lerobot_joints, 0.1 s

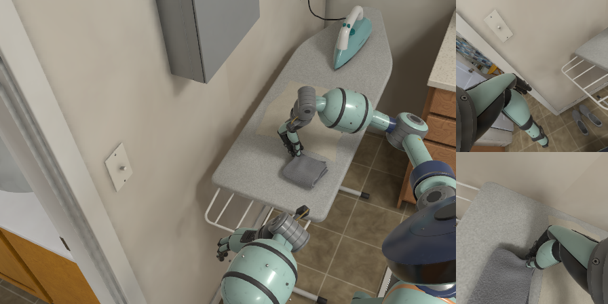R joints 55 65 -34 103 68 -104 44, 498 -416 922, -35 12 -93, 87 -32 -37, 0, tips 14 40 126, 22 52 126, 4 52 126, -13 47 122. L joints 122 32 -90 126 -95 90 -85, 427 52 1061, 0 0 -100, -100 0 0, 96, tips 15 12 123, 21 -106 124, 4 -106 125, -13 -107 122. Torso joints 303. Camera 117 577 2097, 36 -57 -74, -89 -45 -8
{"right_j1.pos": 54.7, "right_j2.pos": 64.6, "right_j3.pos": -34.4, "right_j4.pos": 102.6, "right_j5.pos": 67.8, "right_j6.pos": -104.0, "right_j7.pos": 44.4, "right_grip.pos": 0, "right_thumb_x.pos": 14.4, "right_thumb_y.pos": 39.8, "right_thumb_z.pos": 125.7, "right_index_x.pos": 22.4, "right_index_y.pos": 52.3, "right_index_z.pos": 126.3, "right_middle_x.pos": 3.5, "right_middle_y.pos": 51.5, "right_middle_z.pos": 126.1, "right_ring_x.pos": -12.6, "right_ring_y.pos": 47.0, "right_ring_z.pos": 121.7, "left_j1.pos": 122.4, "left_j2.pos": 31.7, "left_j3.pos": -90.2, "left_j4.pos": 126.4, "left_j5.pos": -95.4, "left_j6.pos": 90.4, "left_j7.pos": -85.4, "left_grip.pos": 100, "left_thumb_x.pos": 15.0, "left_thumb_y.pos": 12.0, "left_thumb_z.pos": 123.1, "left_index_x.pos": 21.1, "left_index_y.pos": -105.6, "left_index_z.pos": 124.2, "left_middle_x.pos": 4.0, "left_middle_y.pos": -106.2, "left_middle_z.pos": 125.3, "left_ring_x.pos": -12.6, "left_ring_y.pos": -106.9, "left_ring_z.pos": 121.5, "t1.pos": 303.3}

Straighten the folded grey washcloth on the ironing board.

{"right_j1.pos": 54.4, "right_j2.pos": 64.5, "right_j3.pos": -34.5, "right_j4.pos": 102.5, "right_j5.pos": 67.6, "right_j6.pos": -103.7, "right_j7.pos": 44.4, "right_grip.pos": 0, "right_thumb_x.pos": 19.5, "right_thumb_y.pos": 76.7, "right_thumb_z.pos": 107.9, "right_index_x.pos": 18.7, "right_index_y.pos": 30.9, "right_index_z.pos": 116.4, "right_middle_x.pos": 4.7, "right_middle_y.pos": 41.1, "right_middle_z.pos": 120.7, "right_ring_x.pos": -12.6, "right_ring_y.pos": 47.5, "right_ring_z.pos": 121.7, "left_j1.pos": 122.4, "left_j2.pos": 31.7, "left_j3.pos": -90.2, "left_j4.pos": 126.4, "left_j5.pos": -95.4, "left_j6.pos": 90.4, "left_j7.pos": -85.4, "left_grip.pos": 100, "left_thumb_x.pos": 15.0, "left_thumb_y.pos": 12.0, "left_thumb_z.pos": 123.1, "left_index_x.pos": 21.1, "left_index_y.pos": -105.6, "left_index_z.pos": 124.2, "left_middle_x.pos": 4.0, "left_middle_y.pos": -106.2, "left_middle_z.pos": 125.3, "left_ring_x.pos": -12.6, "left_ring_y.pos": -106.9, "left_ring_z.pos": 121.5, "t1.pos": 303.3}
